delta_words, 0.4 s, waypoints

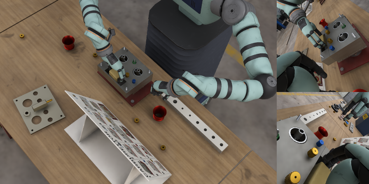R -15 1231 803, 1 100 0, 68 0 -73, 47, tips 13 8 104, 18 68 105, 4 67 105. L 150 1175 674, 0 100 0, 89 0 -46, 17, tips 13 -19 104, 13 -60 106, 5 -37 62. Base. Camera 2143, 5 86 50, 100 -6 0

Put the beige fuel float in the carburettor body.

R down 9 close 14t500511499i500494499m500496499 L right 0 tipaway 0 open 1t500500500i500501500m500500499 B500500500
